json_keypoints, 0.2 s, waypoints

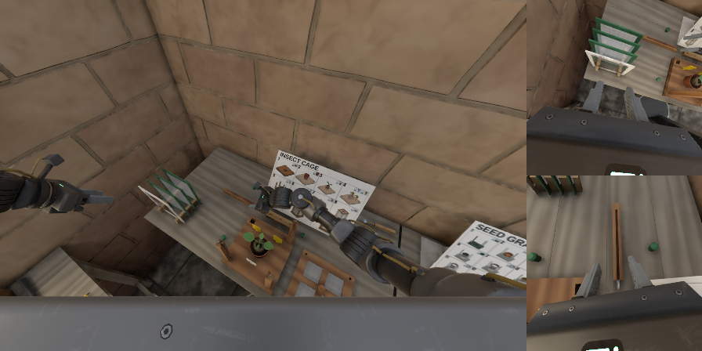R 550 44 89, 37 57 -73, 91 -36 18, 48. L 408 497 360, 46 -21 -86, -42 -91 0, 38. Base. Head 0 52. Camera 125 0 829, 62 0 -79, 0 -100 0
{"right": {"points": [505.9, -24.3, 177.4, 519.1, 56.3, 83.1, 581.5, 31.7, 95.5]}, "left": {"points": [353.3, 522.2, 463.8, 395.8, 470.1, 360.2, 420.5, 523.0, 360.2]}, "base": [0.0, 0.0, 0.000], "head": [0.001, 0.906]}

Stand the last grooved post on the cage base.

{"right": {"points": [506.0, -52.5, 159.2, 519.4, 38.0, 74.5, 578.4, 3.8, 74.7]}, "left": {"points": [353.9, 522.5, 464.3, 395.7, 470.7, 360.3, 420.3, 523.7, 360.2]}, "base": [0.1, 0.0, 0.001]}
